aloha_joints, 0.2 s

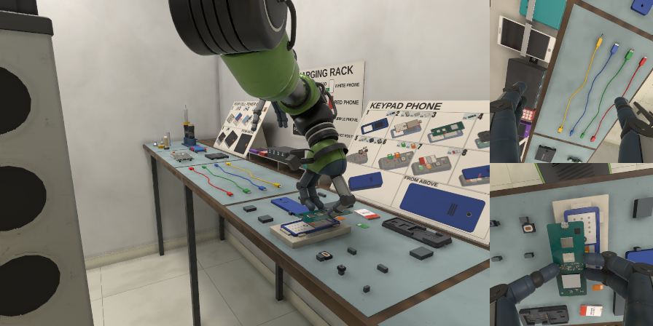R joints -22 -5 82 -30 -104 -52, 367 -161 46, -2 0 -100, 29 96 0, 31, tips 0 -25 128, 12 24 130, -12 24 130. L joints 2 48 27 -1 -115 -2, 638 238 187, 0 0 -100, -100 0 0, 126, tips 0 75 145, 12 -74 147, -12 -74 147. Torso joints 816. Base. Camera -132 -477 280, 66 72 -21, 74 -68 -2
[0.028, 0.839, 0.479, -0.020, -2.016, -0.030, 1.00, 0.000, 0.075, 0.145, 0.012, -0.074, 0.147, -0.012, -0.074, 0.147, -0.390, -0.079, 1.437, -0.532, -1.821, -0.901, 0.25, 0.000, -0.025, 0.128, 0.012, 0.024, 0.130, -0.012, 0.024, 0.130, 0.816, 0.000, 0.000, 0.000]

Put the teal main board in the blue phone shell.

[0.028, 0.840, 0.477, -0.020, -2.015, -0.030, 1.00, 0.000, 0.075, 0.145, 0.012, -0.074, 0.147, -0.012, -0.074, 0.147, -0.439, -0.073, 1.417, -0.520, -1.825, -0.858, 0.13, 0.000, -0.023, 0.128, 0.012, 0.022, 0.129, -0.012, 0.022, 0.129, 0.816, 0.000, 0.000, 0.000]
